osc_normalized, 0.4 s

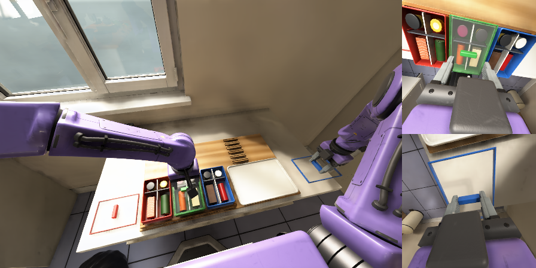R 325 -606 91, 0 1 -100, 100 -1 0, 49. L 346 -6 143, 0 0 -100, -1 -100 0, 68. Base. Camera 128 -17 636, 67 -14 -73, -21 -98 0

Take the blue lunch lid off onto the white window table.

[0.001, 0.003, -0.005, 0.000, 0.000, 0.000, 0.16, 0.000, 0.000, 0.000, 0.000, 0.000, 0.000, -0.45, 0.000, 0.000, 0.000]
